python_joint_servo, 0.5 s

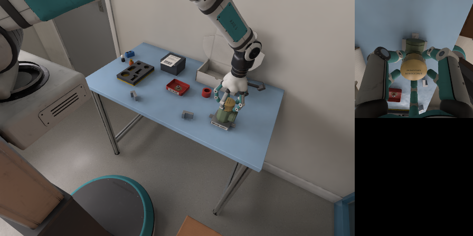R joints 41 64 68 0 48 -169, 561 -433 125, 0 0 -100, -62 79 0, 68, tips 0 -42 147, 40 -13 146, 25 34 146, -24 34 147, -40 -13 146. Torso joints 835. Base. Camera -86 -473 667, 62 27 -74, 44 -89 5
arm.servo_j([0.712, 1.124, 1.182, -0.001, 0.837, -2.946])
arm.gripper.move(0.068)
arm.move_thumb(0.000, -0.042, 0.147)
arm.move_index(0.040, -0.013, 0.146)
arm.move_middle(0.025, 0.034, 0.146)
arm.move_ring(-0.024, 0.034, 0.147)
arm.move_little(-0.040, -0.013, 0.146)
torso.move(0.835)
base.move(0.000, 0.000, 0.000)

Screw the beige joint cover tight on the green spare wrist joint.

arm.servo_j([0.711, 1.122, 1.187, -0.001, 0.832, -2.891])
arm.gripper.move(0.058)
arm.move_thumb(0.000, -0.036, 0.147)
arm.move_index(0.035, -0.012, 0.146)
arm.move_middle(0.022, 0.031, 0.146)
arm.move_ring(-0.022, 0.030, 0.147)
arm.move_little(-0.036, -0.012, 0.146)
